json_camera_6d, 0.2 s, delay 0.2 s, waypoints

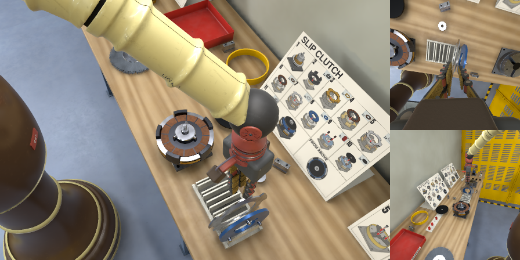R 109 133 769, 6 57 82, 65 60 -46, 16. Base. Camera 962, 0 -54 -84
{"arm": {"position": [0.109, 0.133, 0.769], "rotation": [0.755, -0.560, 0.341, 0.653, 0.599, -0.463], "gripper": 0.016}, "base": [0.000, 0.000, 0.000]}

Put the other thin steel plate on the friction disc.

{"arm": {"position": [0.115, 0.150, 0.785], "rotation": [0.871, -0.412, 0.267, 0.491, 0.727, -0.480], "gripper": 0.016}, "base": [0.000, 0.000, -0.001]}
